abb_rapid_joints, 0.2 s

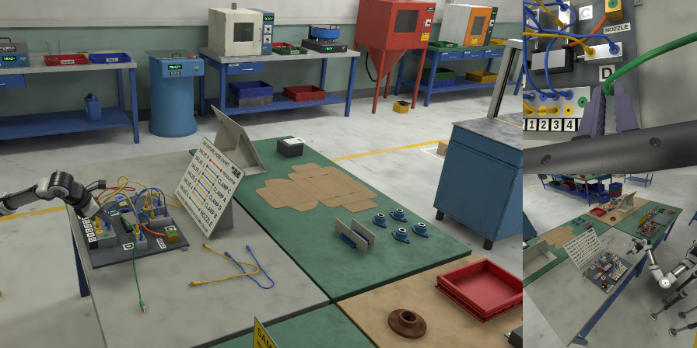R joints -86 63 76 124 -43 -91 -37, 724 239 178, 56 25 -79, 27 -96 -11, 12. Torso joints 684. Base. Camera 691 -1183 1003, 35 83 -43, 93 -36 5
MoveAbsJ [-85.7,62.6,75.9,123.7,-42.7,-91.4,-36.9], vmax, fine, tool0;
g_MoveTo 12.3;
Set_torso [684.3];
Set_base [0.0,0.0,0.0];

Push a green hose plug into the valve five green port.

MoveAbsJ [-89.9,59.9,76.4,119.2,-43.6,-88.5,-34.9], vmax, fine, tool0;
g_MoveTo 0.0;
Set_base [0.1,0.0,0.0];
